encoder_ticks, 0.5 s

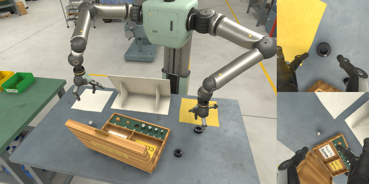R joints 108 24 -127 73 -66 24 -24, 641 -233 258, 0 0 -100, -96 29 0, 78, tips 0 -50 145, 23 103 129, 0 46 146, -23 103 129. L joints 76 71 -116 117 -56 -21 -8, 346 366 62, 0 0 -100, 75 66 0, 78, tips 0 49 144, 23 -103 129, 0 -47 147, -23 -103 129. Torso joints 908. Base. Camera 1169 539 919, -64 -47 -61, -55 83 -7
3277,2321,599,2877,1296,2323,1772,78,0,-50,145,23,103,129,0,46,146,-23,103,129,2914,2861,733,3380,1409,1813,1952,78,0,49,144,23,-103,129,0,-47,147,-23,-103,129,908,0,0,2048

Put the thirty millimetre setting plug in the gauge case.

3138,2271,615,2724,1340,2289,1495,62,0,-43,145,23,102,129,0,37,146,-23,102,129,2916,2862,734,3382,1407,1814,1953,79,0,49,144,23,-104,129,0,-48,147,-23,-103,129,907,0,0,2048
